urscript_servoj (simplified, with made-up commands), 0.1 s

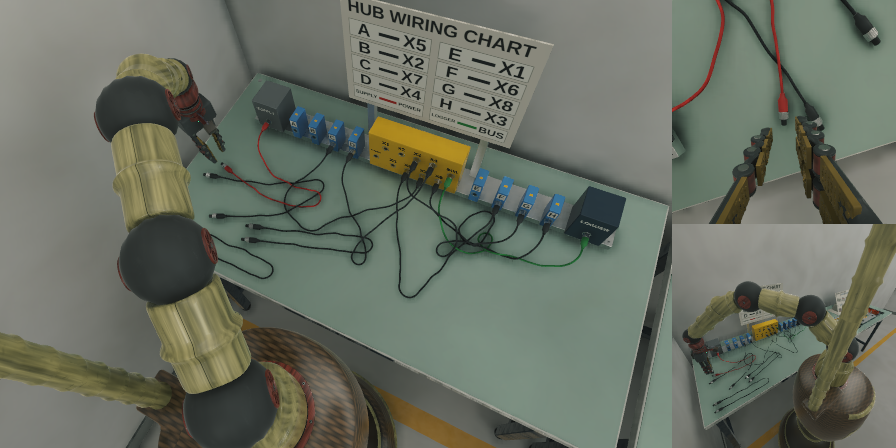R joints -45 47 25 58 0 49 -27, 554 521 931, 1 0 -100, -95 31 -1, 28. Torso joints 339. Base. Camera 76 -202 1923, 37 27 -89, 45 -89 -9
servoj([-0.7827, 0.8246, 0.4335, 1.0207, -0.0061, 0.8541, -0.4654])
rq_move(201)
set_torso([0.339])
set_base([0.000, 0.000, 0.0000])

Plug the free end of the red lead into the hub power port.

servoj([-0.7867, 0.8357, 0.4292, 1.0122, 0.0011, 0.8642, -0.5086])
set_base([0.000, 0.000, -0.0001])
